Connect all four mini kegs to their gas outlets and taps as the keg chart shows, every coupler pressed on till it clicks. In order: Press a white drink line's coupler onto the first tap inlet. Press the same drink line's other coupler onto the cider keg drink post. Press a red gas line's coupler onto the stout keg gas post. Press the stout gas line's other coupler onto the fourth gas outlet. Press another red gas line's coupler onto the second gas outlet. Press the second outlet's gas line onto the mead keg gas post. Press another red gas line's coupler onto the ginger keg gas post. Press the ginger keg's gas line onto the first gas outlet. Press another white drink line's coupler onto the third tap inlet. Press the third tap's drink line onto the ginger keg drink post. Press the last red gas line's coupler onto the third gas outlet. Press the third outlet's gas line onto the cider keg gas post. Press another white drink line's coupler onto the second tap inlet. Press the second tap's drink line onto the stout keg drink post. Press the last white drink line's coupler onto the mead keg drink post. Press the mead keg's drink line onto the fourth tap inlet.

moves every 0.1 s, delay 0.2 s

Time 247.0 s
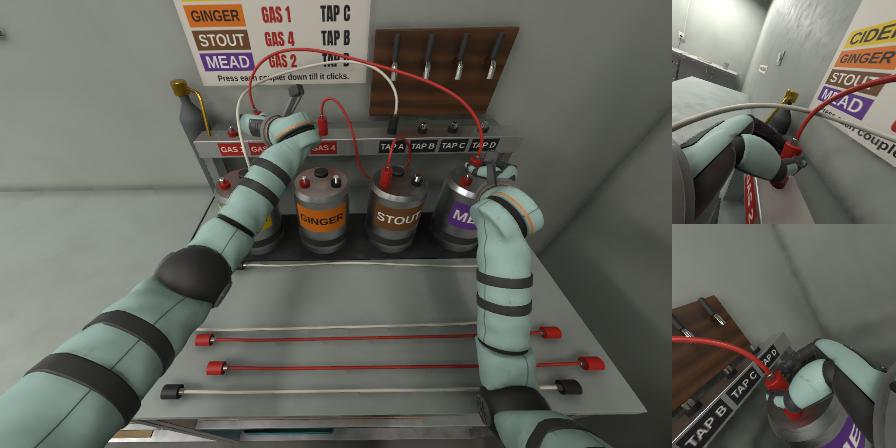C545 R570572363474524594597502526017t513523604i518551606m504553605e560614261 L451562398493531595600508505012t524472604i517446605m504448605e445573290 E500532

L508483492506503499500
L509482492506503499500
L509482491506504499500
L509482491506504499500
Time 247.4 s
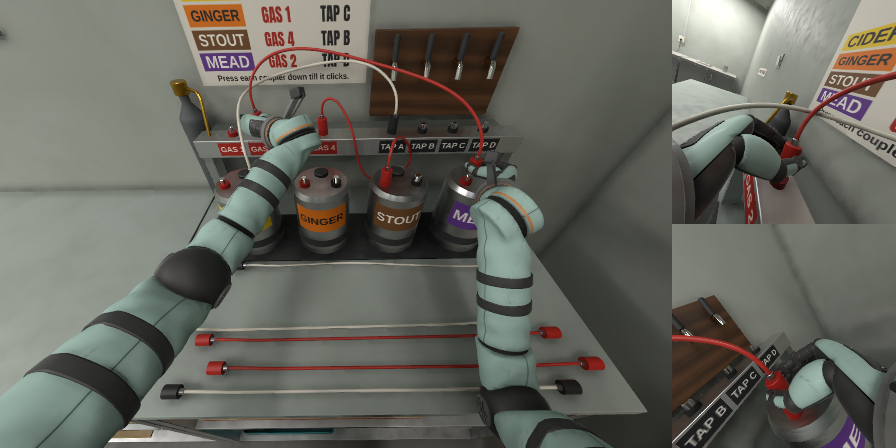C545 R570572363474524594597502526017t513523604i518551606m504553605e560614261 L451562398492530595599509505012t524472604i517446605m504448605e445573290 E500532

L509482492506503499500
L509482492506503499500
hold
L508483491506504499500
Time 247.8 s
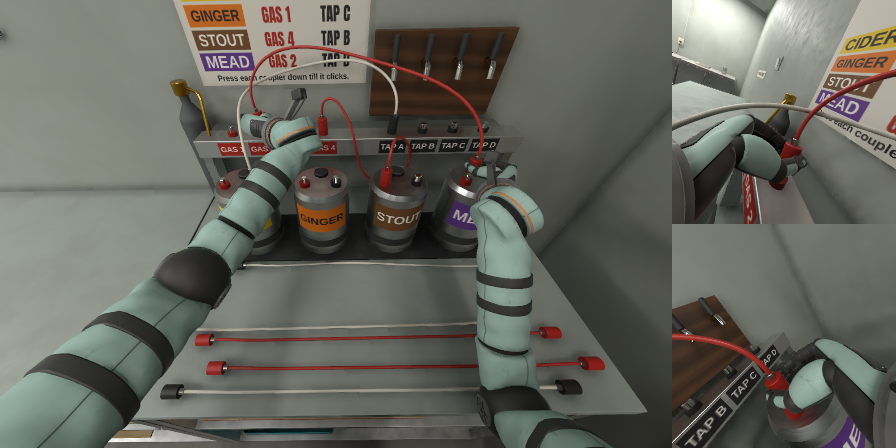C545 R570572363474524594597502526017t513523604i518551606m504553605e560614261 L452562398492529595599511505012t524472604i517446605m504448605e445573290 E500532

hold
L508483492506503499500
L508483492506503500500
L509482491
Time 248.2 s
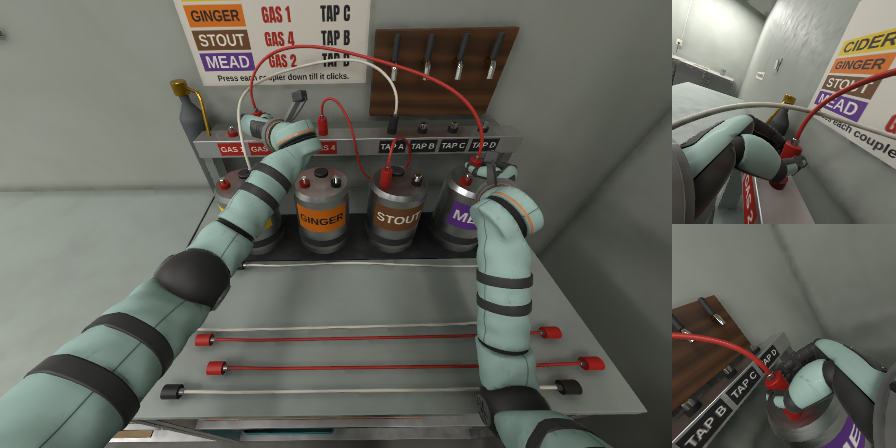C545 R570572363474524594597502526017t513523604i518551606m504553605e560614261 L451562398492528596599513505012t524472604i517446605m504448605e445573290 E500532

hold
L509482491506504499500
hold
L509483491506503499500
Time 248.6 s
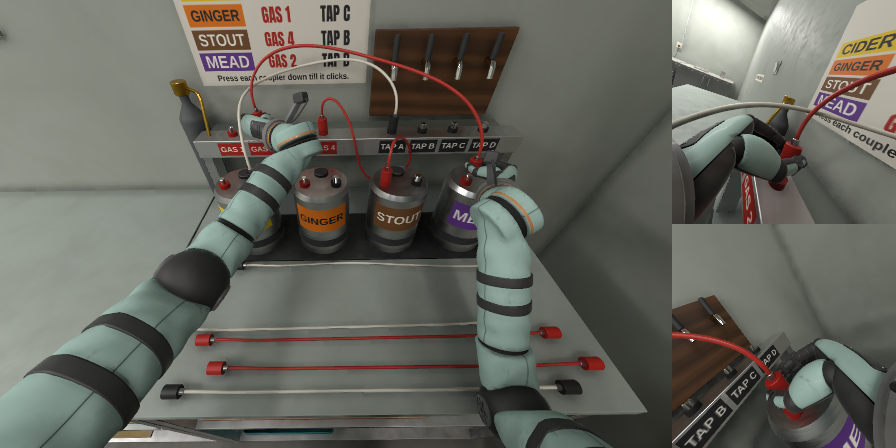C545 R570572363474524594597502526017t513523604i518551606m504553605e560614261 L452562398491527596599515505012t524472604i517446605m504448605e444574290 E500532

hold
L509482491505503499500
L508482491505504500500
L508482491506504499500
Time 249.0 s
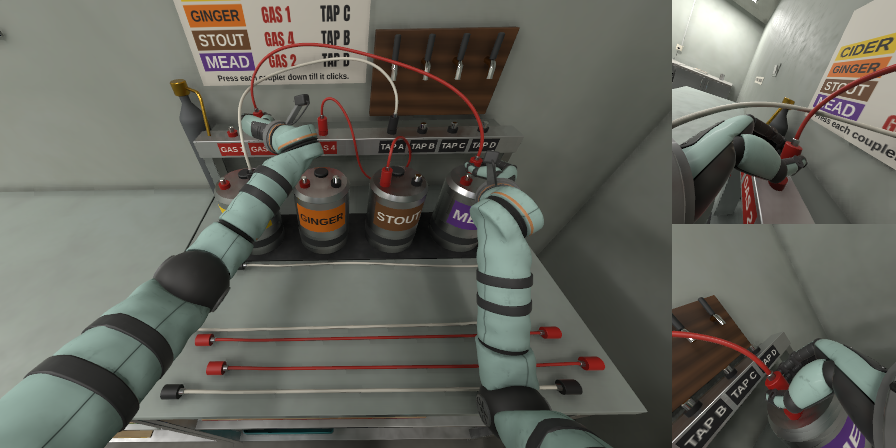C545 R570572363474524594597502526017t514523604i518551606m504553605e560614261 L452562398490526596598517506012t524472604i517446605m504448605e444574290 E500532

L508483492506503499500
hold
L509483491
L509483491506504499500
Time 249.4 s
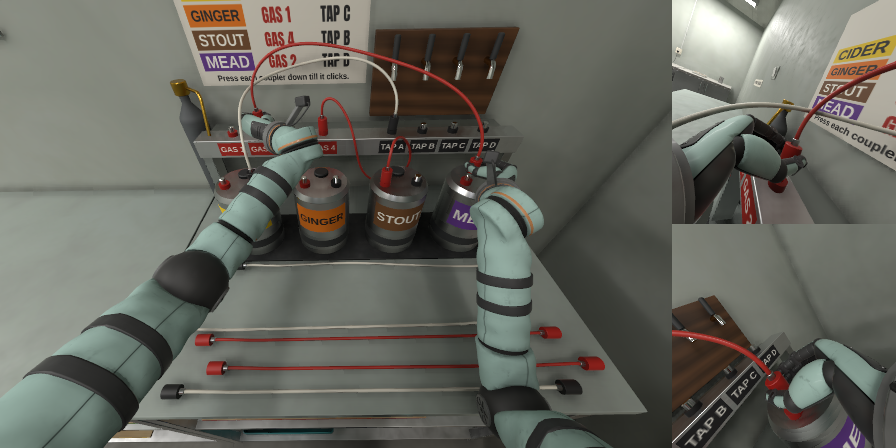C545 R570572363474524594597502526017t514523604i518551606m504553605e560614261 L451561398490525596598519506012t524472604i517446605m504448605e444574290 E500532

L509482491
hold
hold
hold
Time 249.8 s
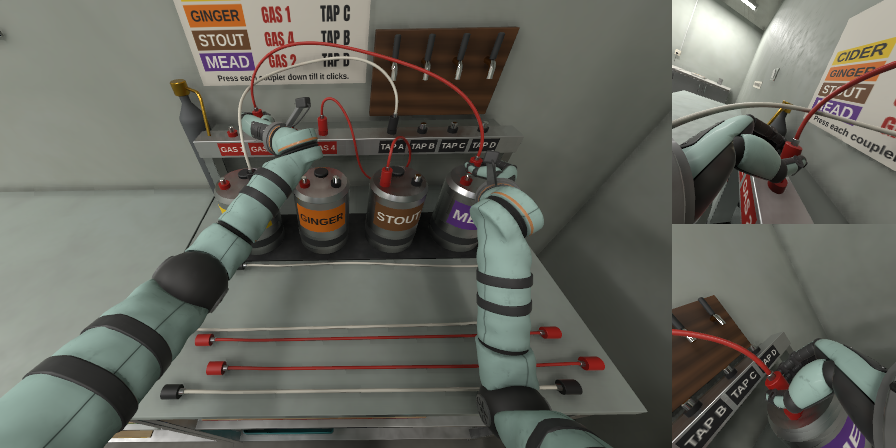C545 R570572363474524594597502526017t514523604i518551606m504553605e560614261 L451561398490524597598520506012t524472604i517446605m504448605e444575290 E500532

hold
L509484491
L509485491e523481502
hold
L509484491
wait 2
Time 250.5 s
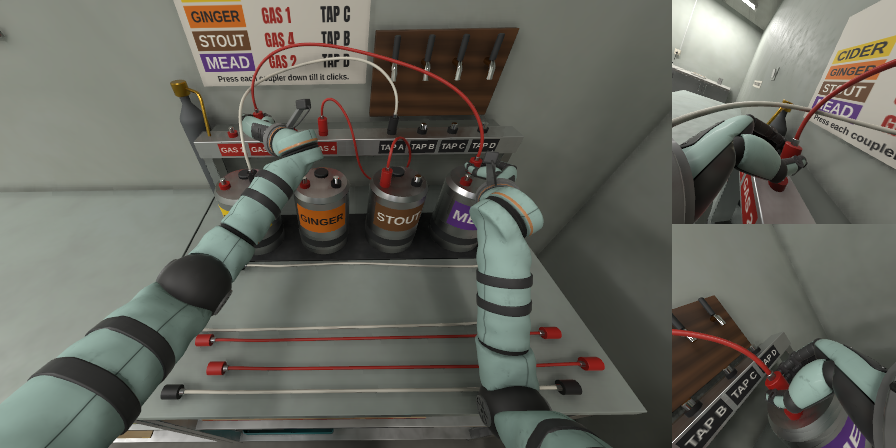C545 R570572363474524594597502526017t514523604i518551606m504553605e560614261 L452562398490524597598520505012t524472604i517446605m504448605e445576289 E500532

Lt498483494m500504499
Lt497484494i500513496
L507481492m500503498
hold
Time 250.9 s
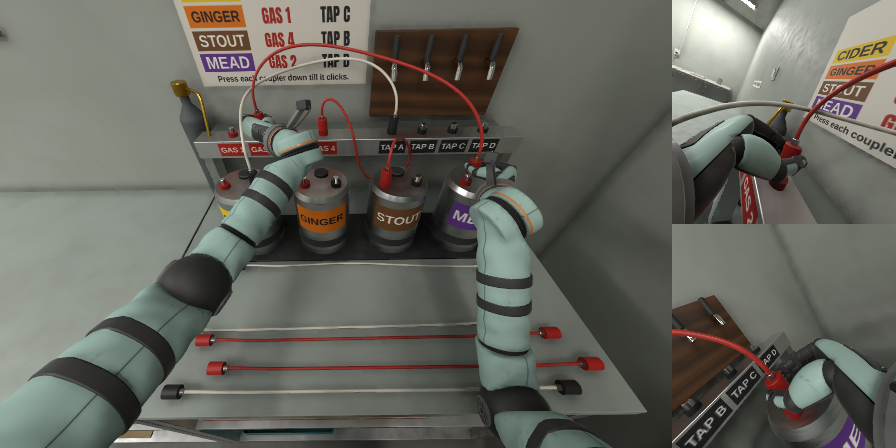C545 R570572363474524594597502526017t514523604i518551606m504553605e560614261 L452562398490524597598520505012t524472604i517446605m504448605e445576289 E500532

L508482491505503499500
Rt504518494m499496498 L508483491
L507483491505504499500
L507483491505504500500
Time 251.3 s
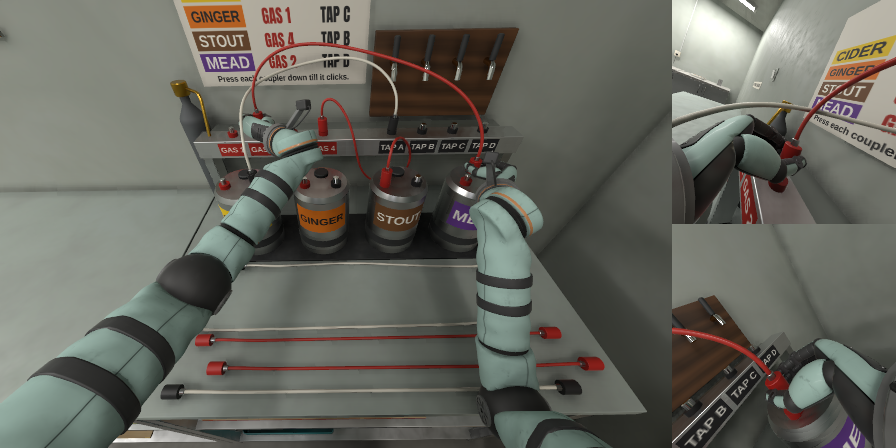C545 R570572363474524594597502526017t514523604i518551606m504553605e560614261 L451562398489524596598521506013t524472604i517445606m504447605e445575290 E500532

L507483491t498485495i499513496m500504499
L507483491505503499500t497488496i499511497m500503499
Rt501517495 L508483491505503499500t495490497i500509497m500502499
L508483491505503499500
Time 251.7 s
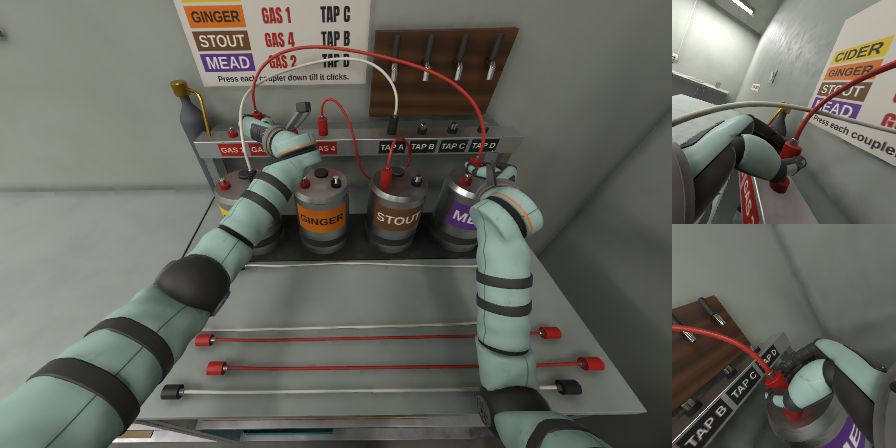C545 R570572363474524594597502526017t515523604i518551606m503552604e560614261 L451562398489524597597523505013t523472604i516445606m504447605e444576289 E500532

L507484491505504500500
Lt498489497i500509498
L507483492504503499500
L507484492504503499500
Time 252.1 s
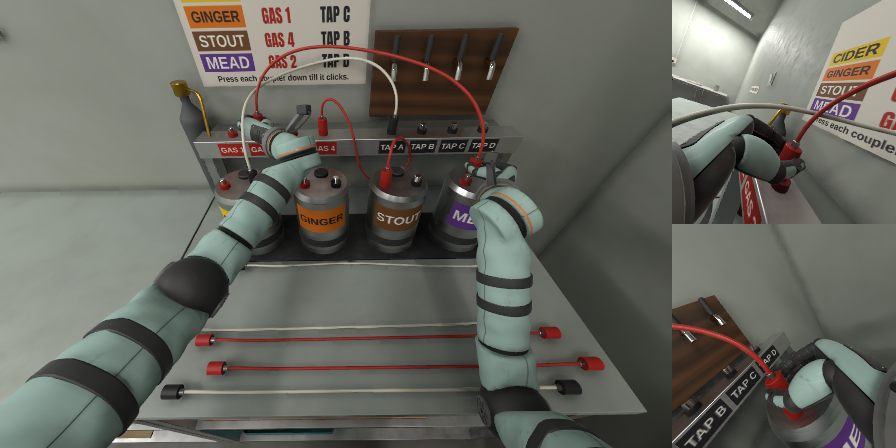C545 R570572363474524594597502526017t514523604i518551606m503552604e560614261 L451562398489523597597526505015t520473604i517445605m504446605e443577289 E500532

L508485491505503499500
L508485491
L508486492
L508488492
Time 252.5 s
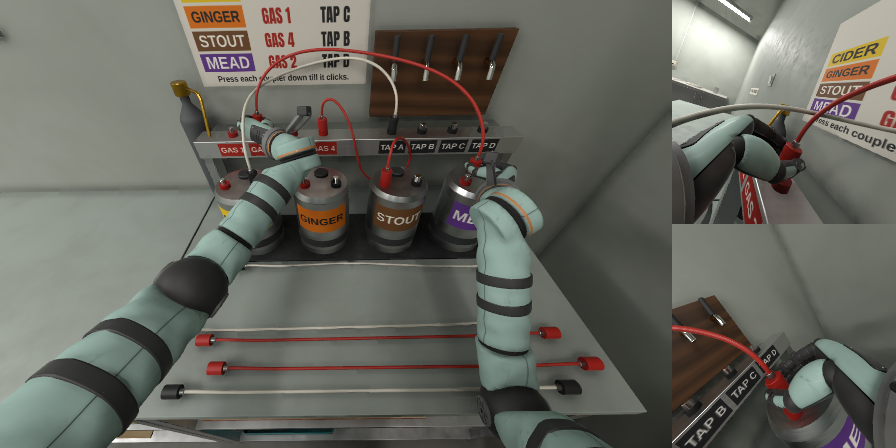C545 R570572363474524594597502526017t514523604i518551606m503552604e560614261 L450563398488523596596527505015t521473604i517445606m504446605e443577289 E500532

R500500498500500500500 L508484491t499488496i500510497m500504499
Rt501518495 Lt498486495i500512496m500505499
hold
R497499498 L508484492t499486495
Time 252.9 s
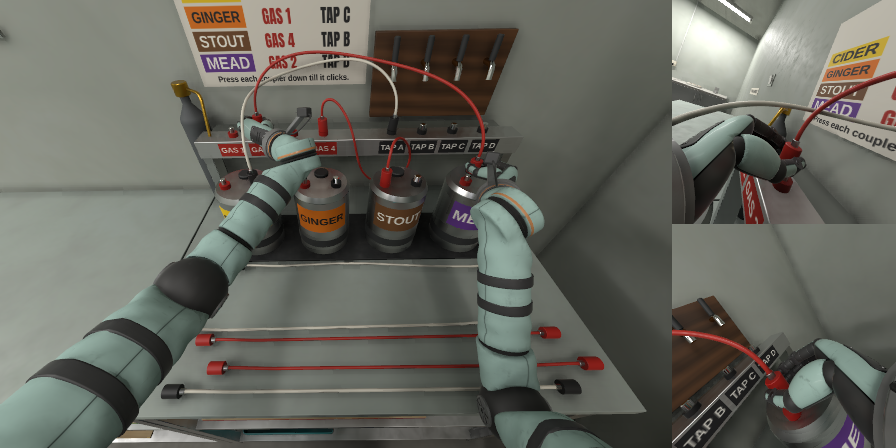C545 R571572363474524594597502526017t514523604i518551606m503552604e560614261 L450563398488523597596527505014t522472604i517445606m504447605e443577289 E500532

hold
hold
hold
hold
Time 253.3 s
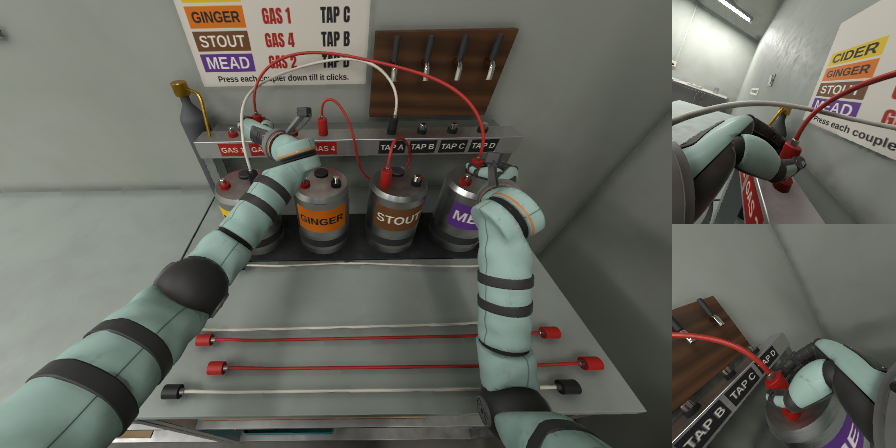C545 R571572363474524594597502526017t514523605i518551606m503553605e560614261 L450563398488524596596527505013t522472604i516445606m504447605e443577289 E500532

hold
hold
hold
L509483492
L511482492
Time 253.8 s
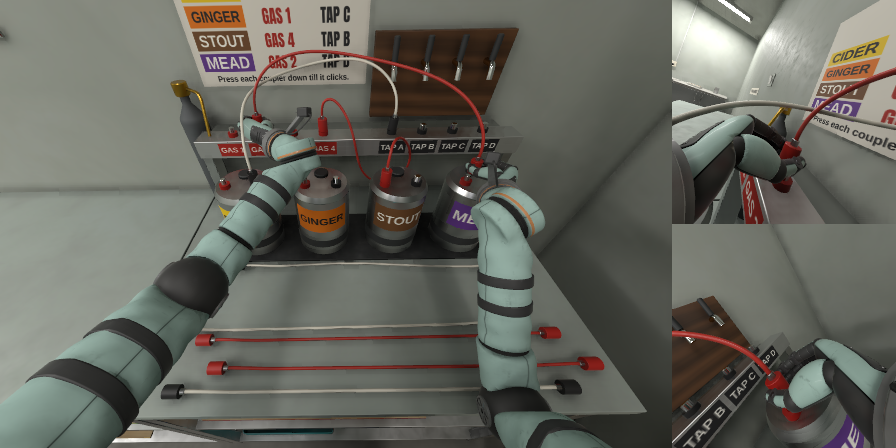C545 R571572363474524594597502526017t514523605i518551606m503553605e560614261 L450563398488524596596527505013t522472604i516445606m504447605e443577289 E500532

Rt501518494m501496499
L511482491
L510482491
hold
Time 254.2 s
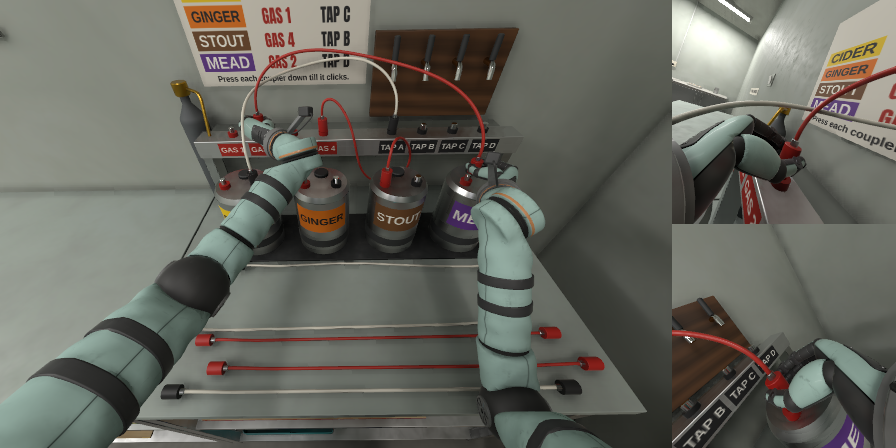C545 R571572363474524594597502526017t513523605i518551606m504553605e560614261 L451563398488524596596527505013t522472604i516445606m504447605e444576289 E500532

L509482491
L510484491
L510484491
L509484491
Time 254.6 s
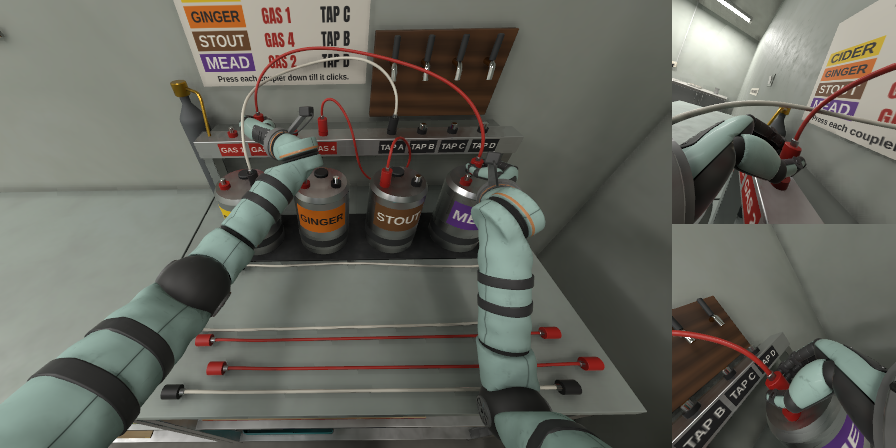C545 R571572363474524594597502526017t513523604i518551606m504553605e560614261 L451563398488524596596528505013t522472604i516445606m504447605e444576289 E500532

L508485491t497491498i500508498m500503499
L509485490
L509485490t497489497i500509498
R499500498500500500500 L508483491t497487495i500511497m500504498
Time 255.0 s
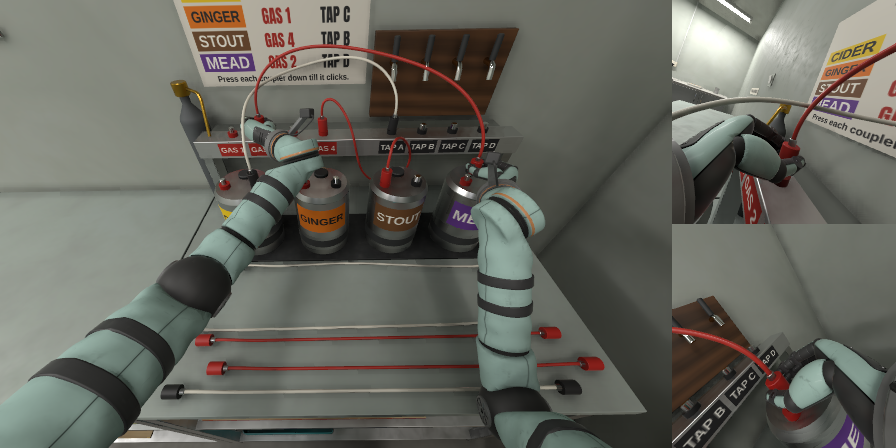C545 R571572363474524594597502526017t513523604i518551606m504553605e560614261 L451564398488524596596528505012t523471604i517446605m504448605e444576289 E500532

Lt498486495i500512496m500505498
hold
R498499498
hold
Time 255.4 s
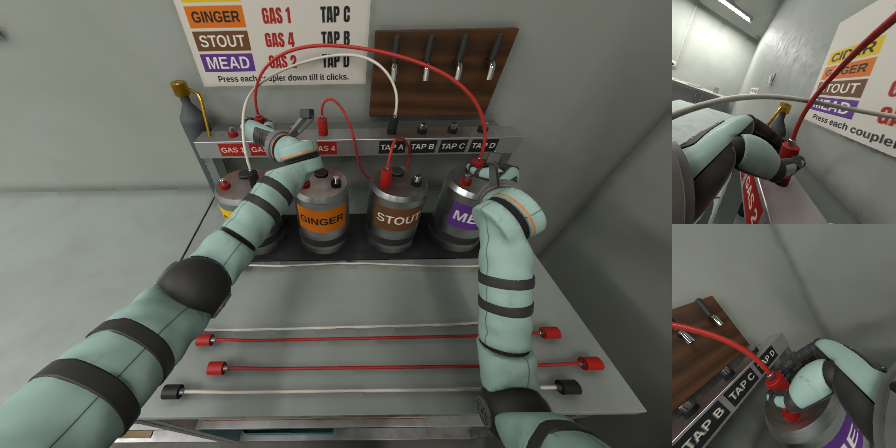C545 R571572363474524594597503526017t513523604i518551606m504553605e560614260 L451564398488524596596527505011t522471604i516447605m503448605e444577289 E500532

hold
hold
hold
hold
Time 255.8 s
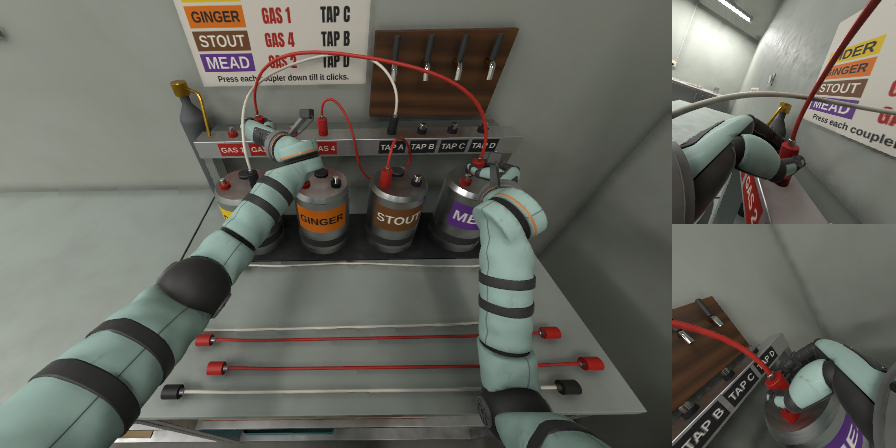C545 R571572363474524594597503526017t513523604i518551606m504553605e560614260 L451564398488524596596527505010t523471604i516447605m503448605e444577289 E500532

hold
hold
Rt503517494
Lt499484494i500512496m501505498
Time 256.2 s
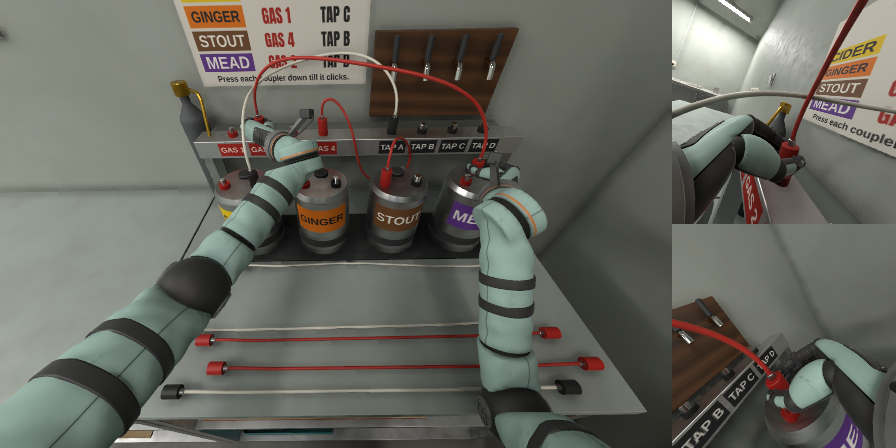C545 R571572363474524594597502526017t513523604i518551606m504553605e560614260 L451564398488524596596527505010t523471604i516447605m503448605e444577289 E500532

L508483492
L508484492
L508485492t498487495i500511497m500504498e523481503
L508485492506504497500t497486494i500512496
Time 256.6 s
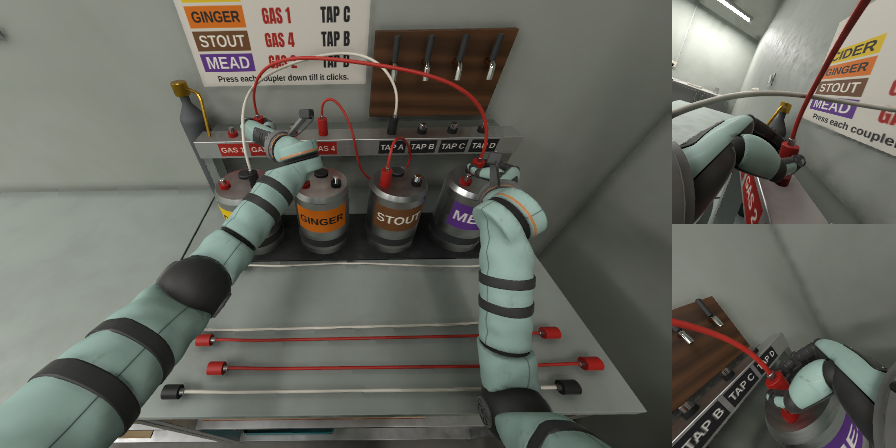C545 R571572363474524594597502526017t513523604i518551606m504553605e560614261 L451564398488524596596528505009t524470603i516447605m504449605e444576289 E500532

L509486492
L508486491
L507487491505503498500e522480502
L507488491
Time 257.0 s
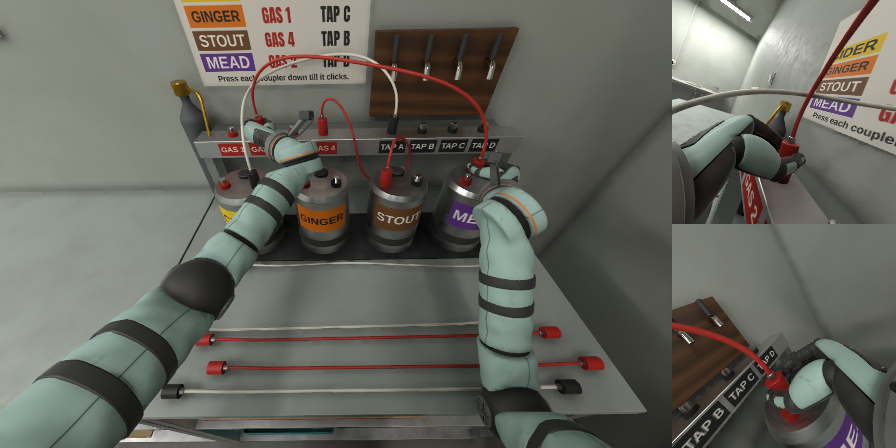C545 R571572363474524594597502526017t513523604i518551606m504553605e560614261 L451565398489523597596527505009t525469603i516446605m504448605e446577289 E500532

L507489491
R499500498500500500500 L506481491t495488496i501515495m500506498
hold
L506482491
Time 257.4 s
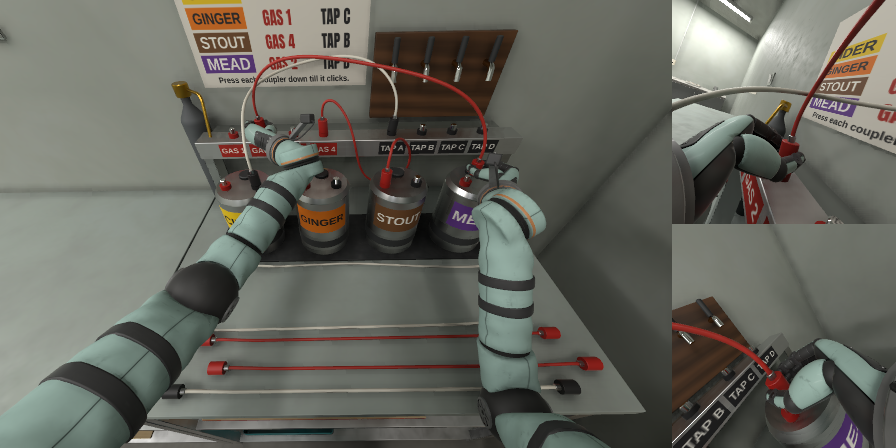C545 R572573363475524594597503526017t513523604i518551606m504553605e560614261 L452565399489523597596527505009t524468602i516446605m504448605e447578289 E500532

hold
L506482491506503497500
Lt497486495
hold
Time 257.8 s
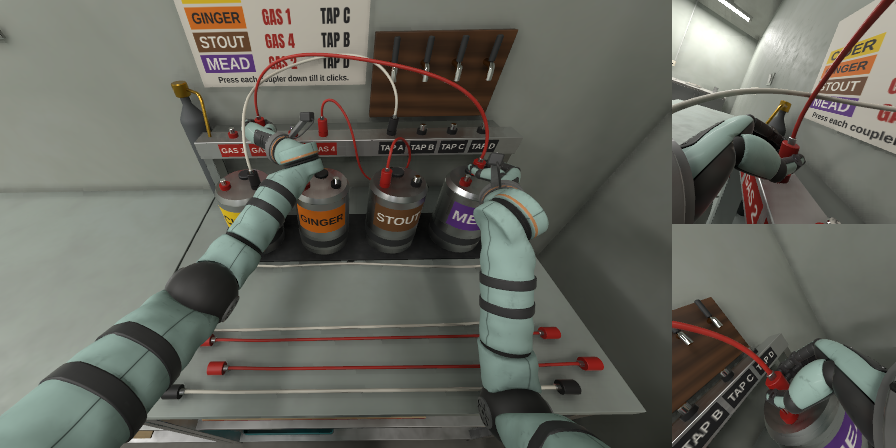C545 R572572362475524594597503526017t513523604i518551606m504553605e560614260 L451565399489523597596527505009t524469603i517447605m504448605e447578288 E500532

L506481491
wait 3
Lt498489496i500510497m500504498
Rt504517495 Lt499496499i500503499m500501499
Lt500501500i500499500m500499500
Lt500501500i500499500m500499500
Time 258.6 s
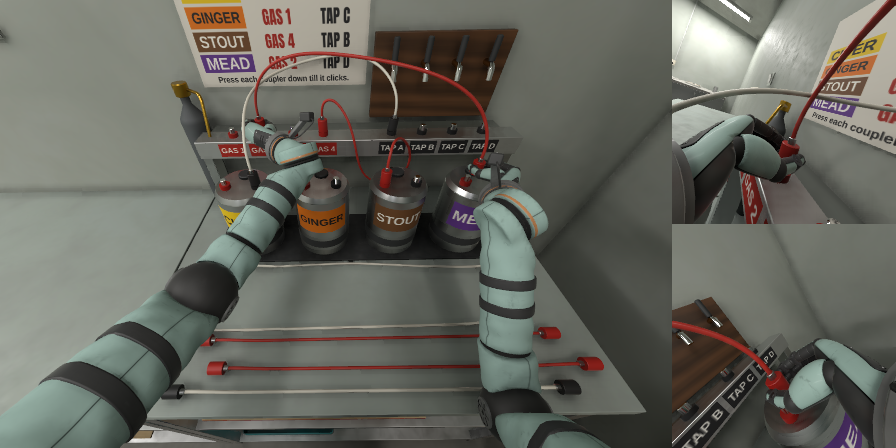C545 R572572362475524594597503526017t513523604i518551606m504553605e560614260 L451565399489523597596527505009t524469603i517447605m504448605e447578288 E500532

Lt499502500i500499500m500498500
Lt499502500i500498500m500498500
Lt497507500i500495499m500495500
Lt492511501i500494500m500493500
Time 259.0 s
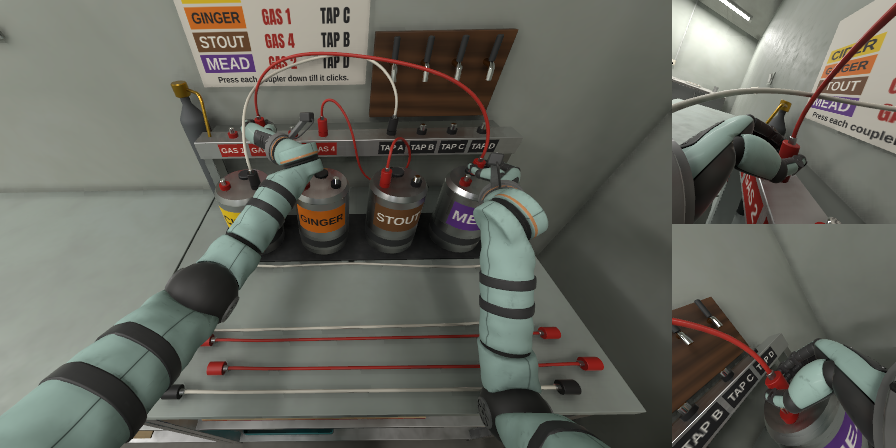C545 R572572362475524594597503526017t515523604i518551606m504553605e560614260 L451566399489523597596527505014t524472603i517444606m504446605e447578288 E500532

Lt492509501
Lt493506501
Rt501517495 Lt495502501
hold
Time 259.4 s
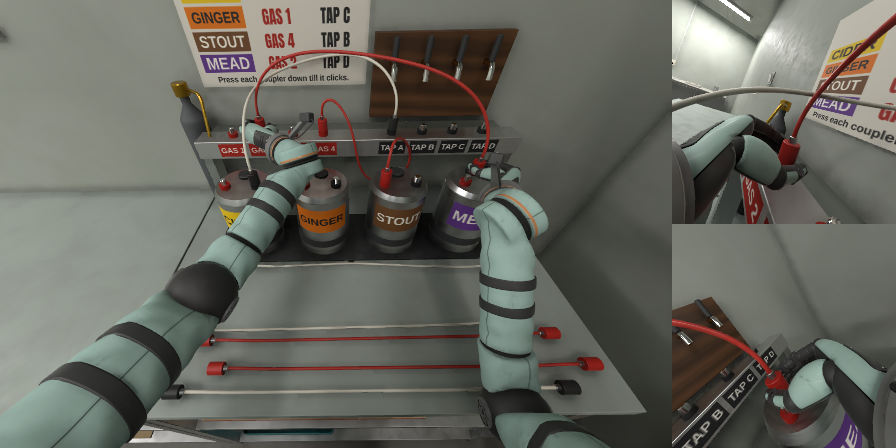C545 R572572362475524594597503526017t515523604i518551606m504553605e560614260 L451566399489523597596527505030t517481604i517438605m504439605e447578288 E500532

Lt498500500
hold
L506480491
L506480491506503497500
